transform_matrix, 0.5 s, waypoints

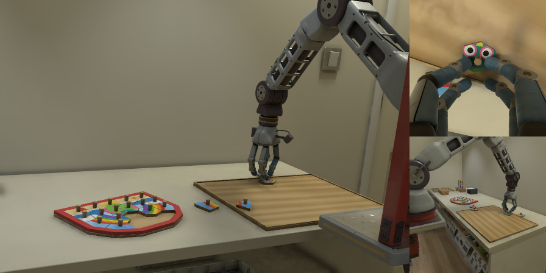R 894 -18 40, 0 0 -100, -40 92 0, 18, tips 18 -16 146, 18 18 147, -18 18 147, -18 -18 147. Camera -451 1001 478, 84 -50 -20, -49 -87 9
matrix: -0.918 -0.396 -0.002 0.894 -0.396 0.918 -0.004 -0.018 0.004 -0.002 -1.000 0.040; gripper: 0.018; thumb: 0.018 -0.016 0.146; index: 0.018 0.018 0.147; middle: -0.018 0.018 0.147; ring: -0.018 -0.018 0.147

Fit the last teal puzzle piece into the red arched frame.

matrix: -0.918 -0.396 -0.001 0.895 -0.396 0.918 -0.004 -0.018 0.002 -0.003 -1.000 0.032; gripper: 0.004; thumb: 0.018 -0.011 0.146; index: 0.018 0.010 0.147; middle: -0.018 0.009 0.147; ring: -0.018 -0.009 0.147
